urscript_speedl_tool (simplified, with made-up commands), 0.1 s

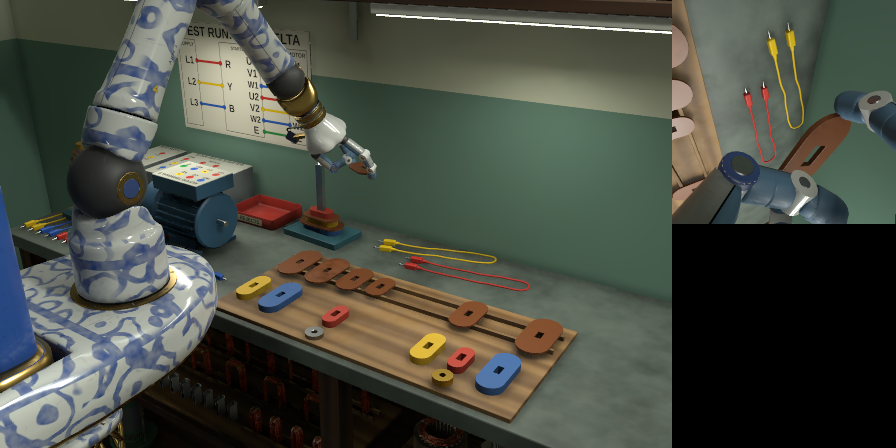R 20 488 1399, 49 84 22, 77 -54 35, 67, tips 0 29 102, 44 21 147, -43 21 147. Base. Camera 693, -1 39 92, 100 3 0

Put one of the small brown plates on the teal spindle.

speedl(in_tool([0.191, 0.007, -0.026, -0.02, 0.41, -0.62]), a=5)
rq_move(161)
set_thumb([0.000, 0.000, 0.000])
set_index([0.000, 0.000, 0.000])
set_middle([0.000, 0.000, 0.000])
set_base([0.000, 0.000, 0.00])
